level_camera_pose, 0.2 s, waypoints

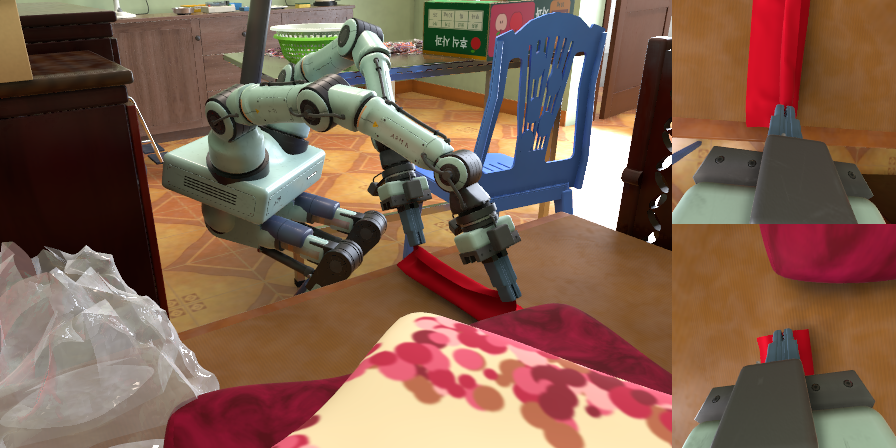R 279 505 874, 37 86 -36, -84 14 -53, 3. L 150 504 1096, 22 85 -47, -89 -2 -45, 3. Camera 574, -1 39 92, 100 3 0
R570626469537586464416514447003 L537626524522585453411498455003

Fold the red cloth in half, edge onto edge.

R576633472543583463418518445004 L543632528522588457411500454005
